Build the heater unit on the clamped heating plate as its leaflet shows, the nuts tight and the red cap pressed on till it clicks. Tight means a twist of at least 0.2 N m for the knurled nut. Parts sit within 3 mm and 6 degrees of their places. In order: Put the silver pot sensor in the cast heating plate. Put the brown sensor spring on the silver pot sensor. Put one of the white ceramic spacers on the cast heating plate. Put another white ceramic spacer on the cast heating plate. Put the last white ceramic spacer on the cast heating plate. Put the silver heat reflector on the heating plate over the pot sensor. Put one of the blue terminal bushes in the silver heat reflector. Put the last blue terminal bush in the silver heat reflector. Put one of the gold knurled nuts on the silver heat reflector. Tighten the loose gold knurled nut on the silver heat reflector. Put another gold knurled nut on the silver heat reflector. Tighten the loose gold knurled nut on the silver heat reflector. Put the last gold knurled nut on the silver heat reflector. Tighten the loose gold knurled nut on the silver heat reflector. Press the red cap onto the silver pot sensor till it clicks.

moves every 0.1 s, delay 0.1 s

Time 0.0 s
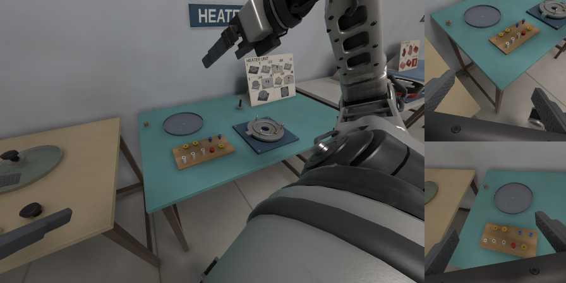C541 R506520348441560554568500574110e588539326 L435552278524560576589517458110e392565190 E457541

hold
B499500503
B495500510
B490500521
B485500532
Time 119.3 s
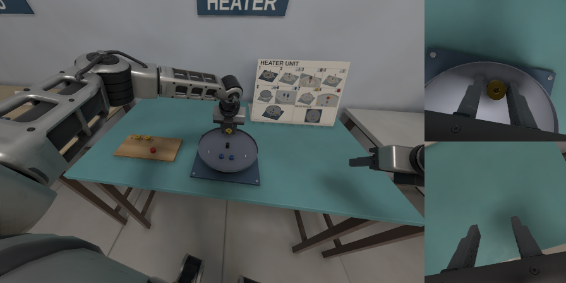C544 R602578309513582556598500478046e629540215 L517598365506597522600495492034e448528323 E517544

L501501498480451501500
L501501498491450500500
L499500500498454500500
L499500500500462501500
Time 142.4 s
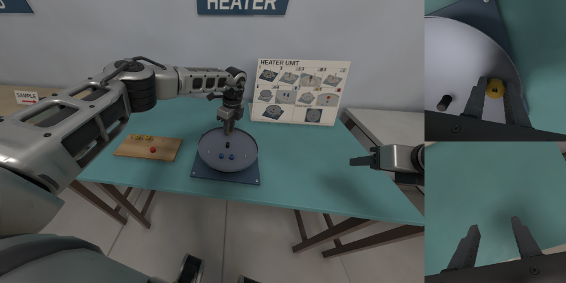C544 R602578309512582556598500478046e629540215 L517598364500600500572500570025e460531322 E517544

L500500500500552500500
L500500500500552500500
L500500500500553500500
L499500500500553500500
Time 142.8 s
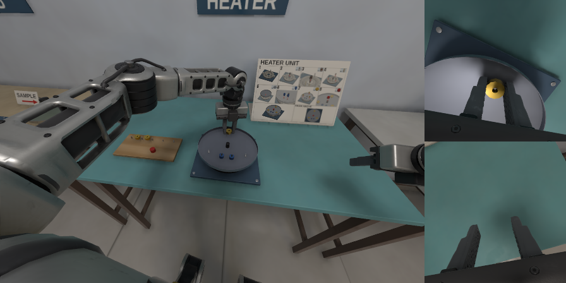C544 R602578309512582556598500478046e629540215 L517598364500600500600500509025e460532322 E517544

L499500500500552500500
L499500500500552500500
L499500500500553500500
L499500500500553500500
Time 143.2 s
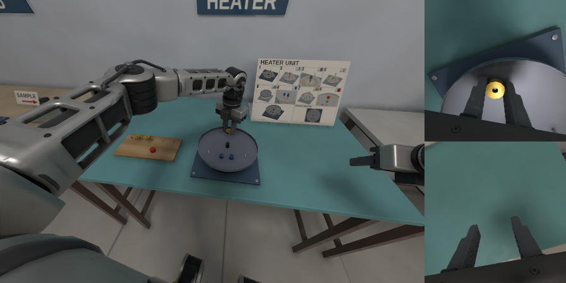C544 R602578309512582556598500478046e629540215 L517598364500600500577500436025e460533322 E517544

L499500500500552500500
L499500500500552500500
L499500500500552500500
L499500501500553500500
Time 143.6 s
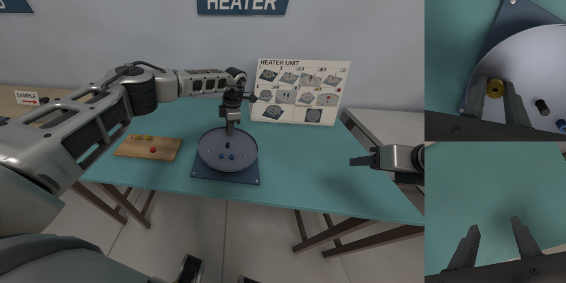C544 R602578309512582556598500478046e629540215 L518598364500600500499500400025e460533322 E517544

L499500501500553500500
L499500501500552500500
L499500501500552500500
L499500501500552500500
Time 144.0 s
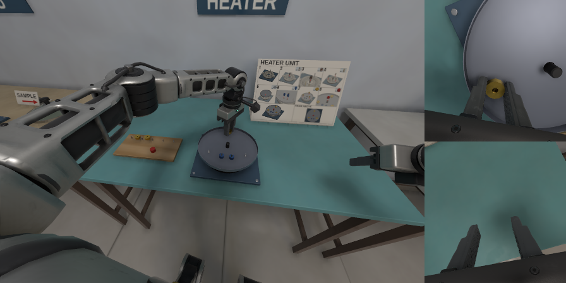C544 R602578309512582556598500478046e629540215 L518598364500600500435500424025e460534322 E517544

L499500501500552500500
L499500501500553500500
L499500501500553500500
L499500501500552500500
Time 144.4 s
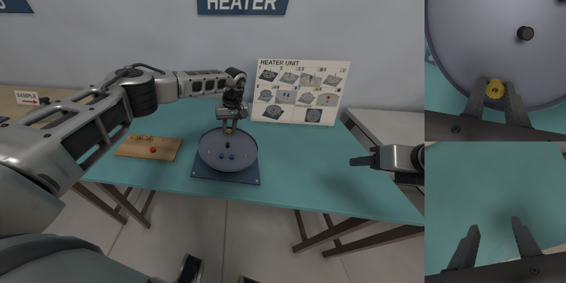C544 R602578309512582556598500478046e629540215 L517598364500600500400500501025e459535322 E517544

L500500501500552500500
L500500501500541500500
L500500501500520500500
hold
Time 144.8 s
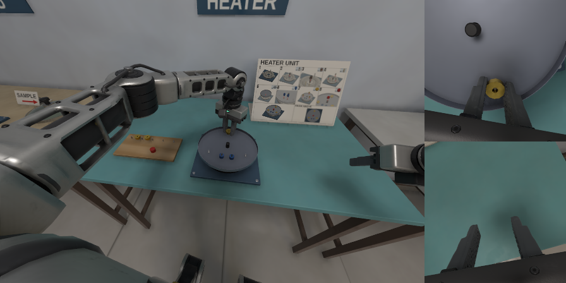C544 R602578309512582556598500478046e629540215 L517598364500600500426500567025e459535322 E517544

hold
L500500501500500500515
L500500501500500500509
hold
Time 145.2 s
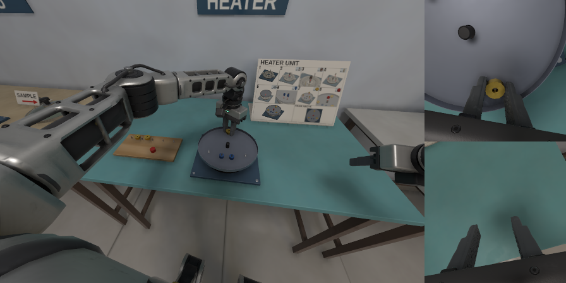C544 R602578309512582556598500478046e629540215 L517598364500600500429500570026e459535322 E517544

hold
L501499500500496500500
L500499500500478500500
L500500500500458500500
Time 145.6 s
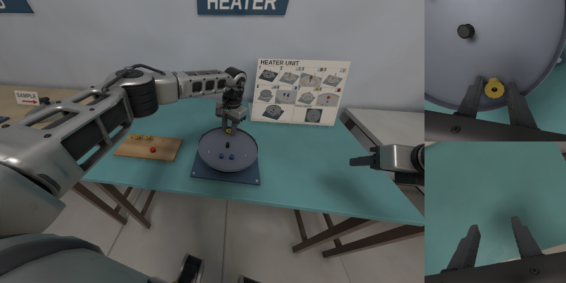C544 R602578309512582556598500478046e629540215 L517598365500600500427500569034e460535322 E517544

L500500500500449500500e500497500
L500500500500448500500
L500500500500448500500
L500500499500448500500
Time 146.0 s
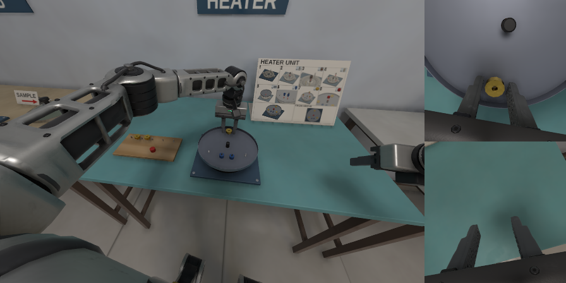C544 R602577309513582556598500478046e629540215 L517597365500600500400500507034e460534322 E517544

L500500500500447500500
L500500500500447500500
L500500500500448500500
L500500500500448500500
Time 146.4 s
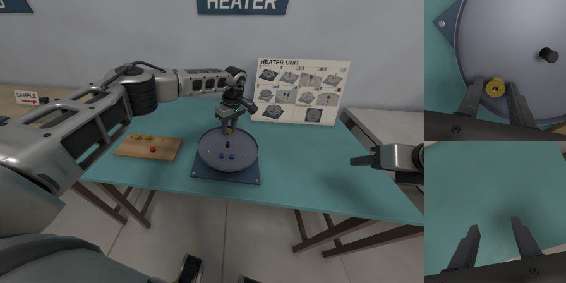C544 R602577309513582556598500478046e629540215 L517597365500600500425500434034e460533322 E517544

L500500500500447500500
L500500500500447500500
L500500500500448500500
L500500500500448500500e500496500
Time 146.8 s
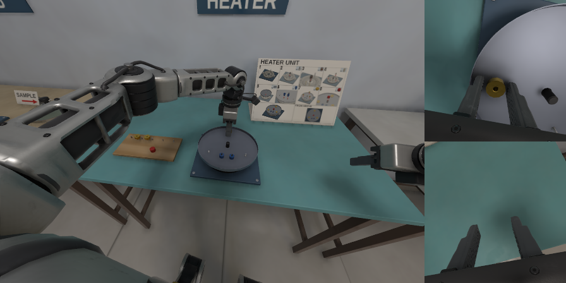C544 R602577309512582556598500478046e629540215 L517597364500600500494500400034e460533322 E517544

L500500500500448501500
L500500500500448501500
L500500500501447500500
L500500500501447500500
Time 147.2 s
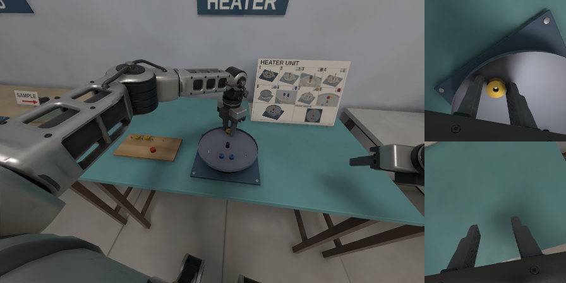C544 R602578309512582556598500478046e629540215 L517598364499600499565500424034e460533322 E517544

L500500500500448500500
L500500500500448500500
L500500500500448500500
L500500500500447500500
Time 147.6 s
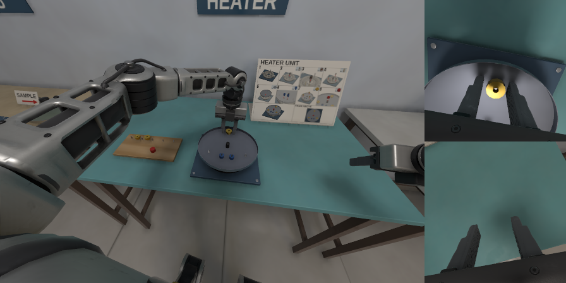C544 R602578309512582556598500478046e629540215 L517598365500600500600500493034e460532322 E517544

L500500500500447500500
L500500500500448500500
L500500500500448500500
L500500500500447500500
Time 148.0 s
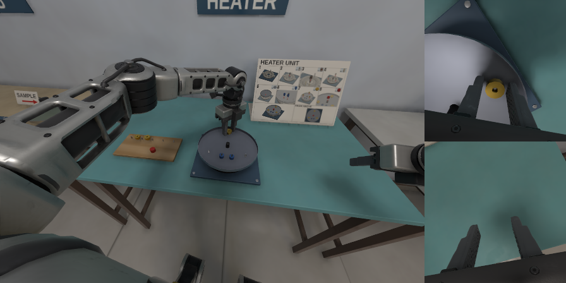C544 R602578309512582556598500478046e629540215 L517598365500600500575500566034e460532322 E517544

L500500500500447500500
Re500499500 L500500500500451500500e502495500
L500500500500470500500
L500500500500489500500
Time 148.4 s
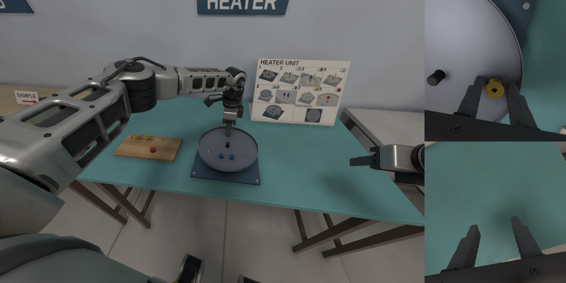C544 R602578309512582556598500478046e629540215 L517598365500600500517500599034e460531322 E517544

hold
L500500500500500500480
hold
hold
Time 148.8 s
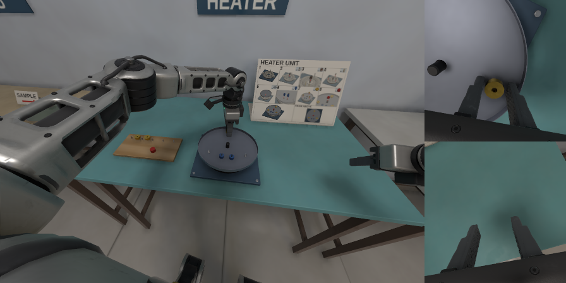C544 R602578309513582556598500478046e629540215 L517598364500600500498500600025e460530322 E517544

hold
L500500501500504500500
L500500501500523500500
L500500501500543500500
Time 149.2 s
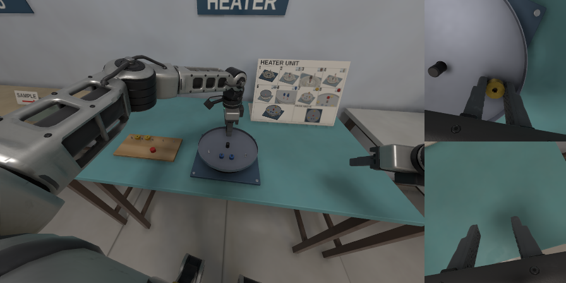C544 R602578309513582556598500478046e629540215 L517598364500600500505500600025e460530322 E517544

L500500500500552500500
L500500500500553500500
L500500500500553500500
L500500500500554500500
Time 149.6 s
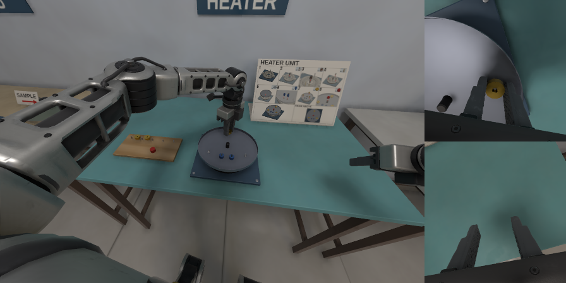C544 R602578309512582556598500478046e629540215 L517598364500600500572500569025e460531322 E517544

L500500500500554500500
L500499500500553500500
L500499500500553500500
L500499500500554500500
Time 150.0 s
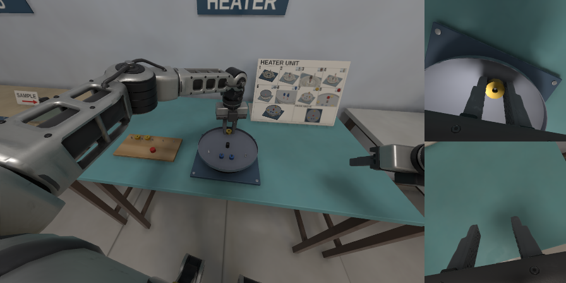C544 R602578309512582556598500478046e629540215 L517598364500600500600500496025e460532322 E517544

L499499500500554500500
L499499500499553500500
L499499500499553500500
L499499500500554500500
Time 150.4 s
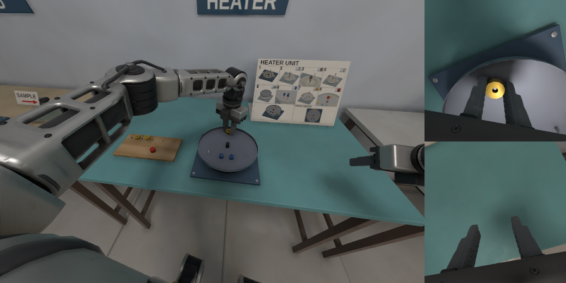C544 R602578309512582556598500478046e629540215 L517598364500600500567500426025e460533322 E517544

L499499500500554500500
L499499500500553500500
L499499500500553500500
L499499501499553500500
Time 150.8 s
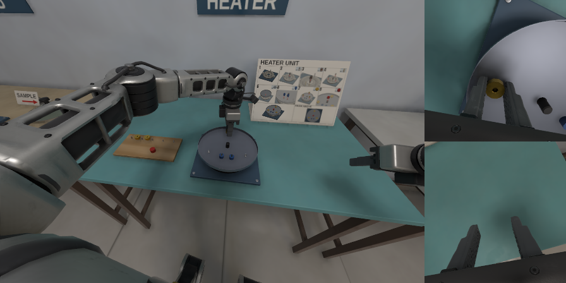C544 R602578309512582556598500478046e629540215 L518598364500600500493500400025e460534322 E517544

L499499501499553500500
L499499501500554500500
L499499501500554500500
L499499501500554500500
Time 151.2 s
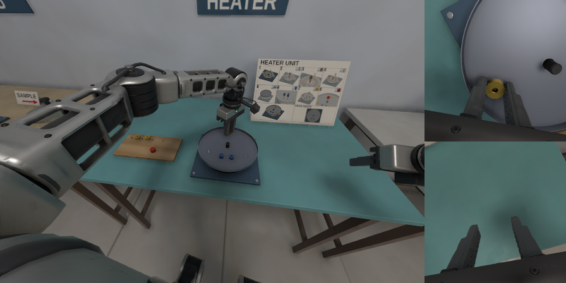C544 R602578309512582556598500478046e629540215 L518598364500600500424500435025e460534322 E517544

L499499501500554500500
L500499501500555500500
L500499500500555500500
L499499499500550500500
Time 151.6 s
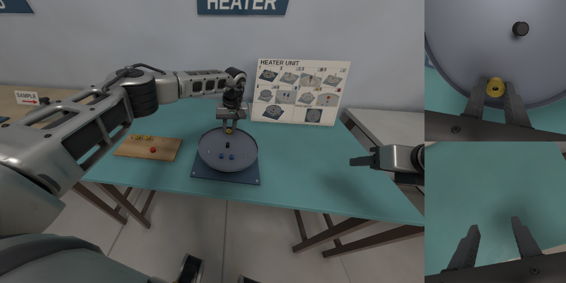C544 R602578309512582556598500478046e629540215 L517598365500600500400500500024e460535322 E517544

L499500499500532500500
L499500500
hold
L499500501500502501500
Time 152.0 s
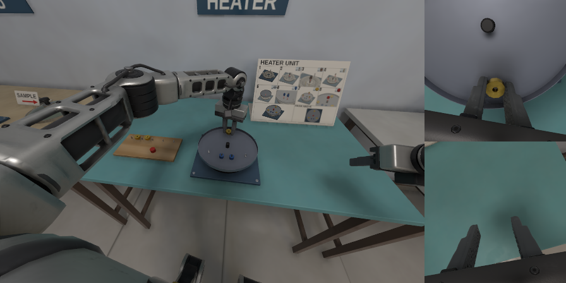C544 R602578309512582556598500478046e629540215 L517598364500600500411500545024e459535322 E517544

hold
hold
L499500501500501500514
L500500501500501500510
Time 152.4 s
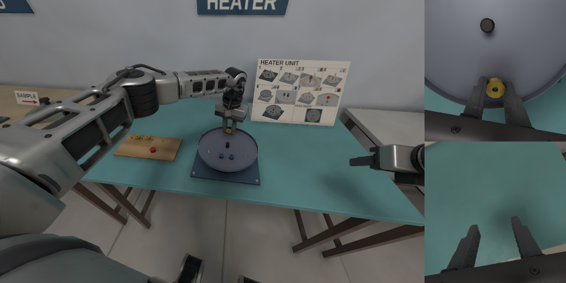C544 R602578309512582556598500478046e629540215 L517598364500600499411500545024e460535322 E517544

hold
hold
L500497499500499500500
L499487499500493500500
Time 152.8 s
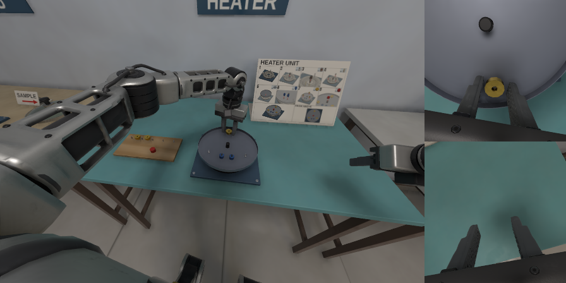C544 R602578309512582556598500478046e629540215 L517598365500600499411500546034e460535322 E517544

L495476500501484499500
Re500501500 L482477501501474497500e472484503
L467483502501466494505
L455490502501463492500
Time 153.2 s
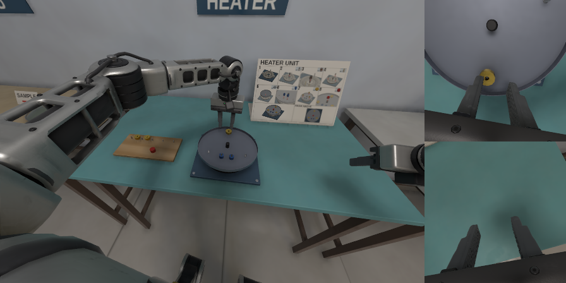C544 R602578309512582556598500478046e629540215 L514590365502600501403501525034e454530323 E517544

L450494501501463490500
L448496501500463489500
L448497502498463489500
L448500502496463489500
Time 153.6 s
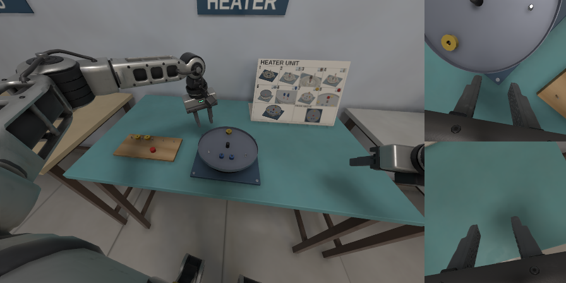C544 R602578309512582556598500478046e629540215 L493587365514599507406515470039e427529320 E517544

L448502501495463489500
L448505501495464488500
L448507502494464487500
L448510502493465486500
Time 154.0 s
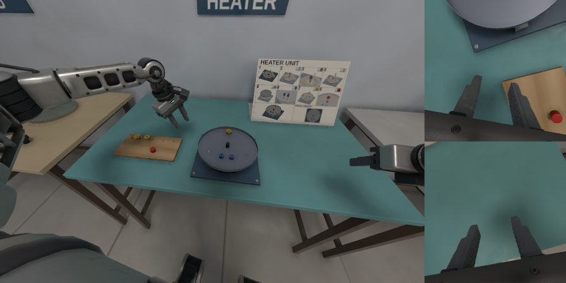C544 R602578309512582556598500478046e629540215 L468588366528595513446527420039e405531309 E517544

L449511501492466485504
L450512501490466484500
L450513502489466484500
L450514502488467484500
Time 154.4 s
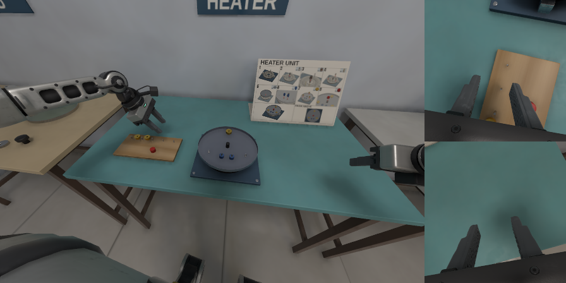C544 R602578309512582556598500478046e629540215 L448592366539590518492523403043e390534295 E517544

L452514502488469484500
L461512502491478487500
L471509501495487492503
L485505500498494496500
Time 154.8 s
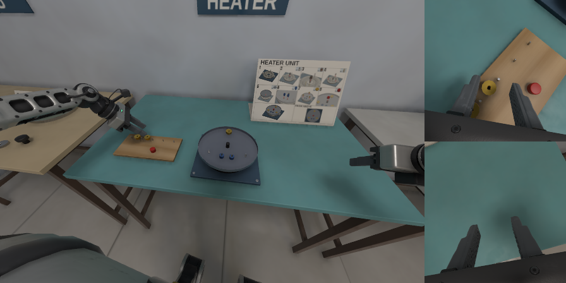C544 R602578309512582556598500478046e629540215 L427598367551583524540502408043e384536286 E517544

L495502500
L500500500500500500496
hold
L500500500
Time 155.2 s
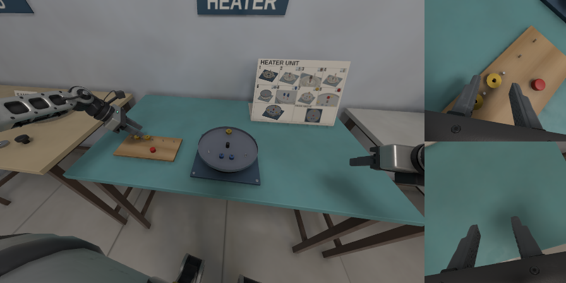C544 R602578309512582556598500478046e629540215 L424599367552582524543500410042e383536285 E517544

hold
hold
L503508501500501500500
L506515502
L506517502e504501507
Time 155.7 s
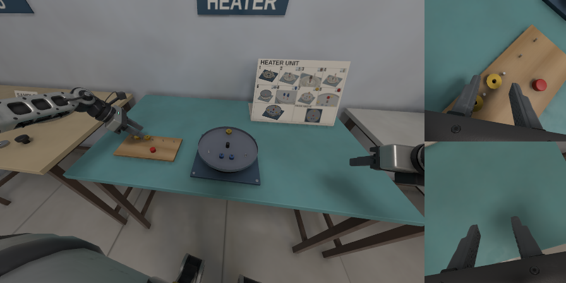C544 R602578309512582556598500478046e629540215 L425601367552582524542500409042e384536285 E517544

L506515502
L505512503
L503512501
L502508501
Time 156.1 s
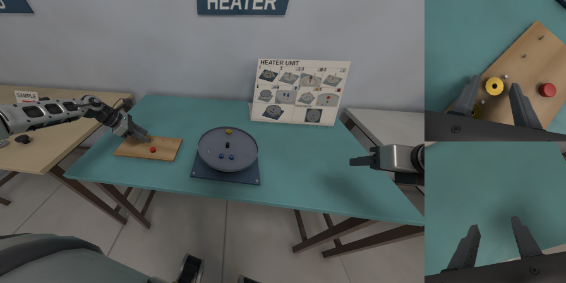C544 R602578309512582556598500478046e629540215 L427607368552582524542500409042e385537288 E517544

L502504501
L501502500
hold
hold
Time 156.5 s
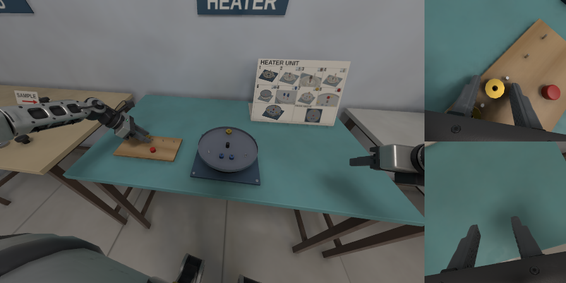C544 R602578309512582556598500478046e629540215 L428609368552582524542500409042e386538289 E517544

L500500500500500500460
L500500500500500500460
L500500500500500500460
hold
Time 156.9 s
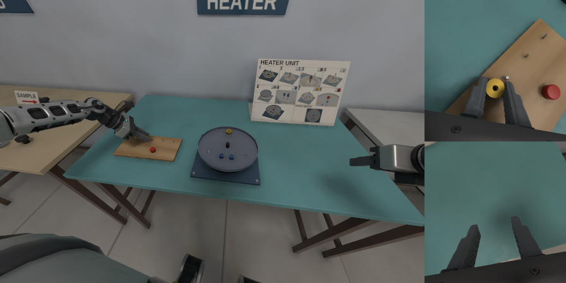C544 R602578309512582556598500478046e629540215 L428609368552582524542500409024e386538289 E517544

hold
hold
L501487500
L503474499
L511469495
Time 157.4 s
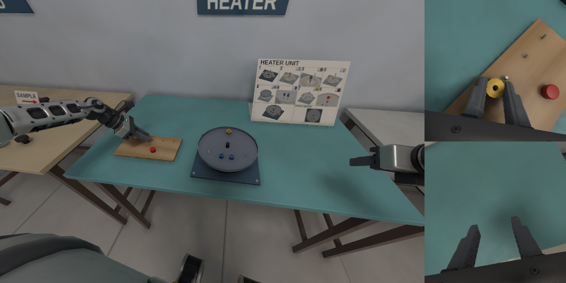C544 R602578309513582556598500478046e629540215 L428608368552582524542500409023e386538289 E517544

L522471490500498500500
L534474486500497500500
L543477482500497500500
L546479480500496500500
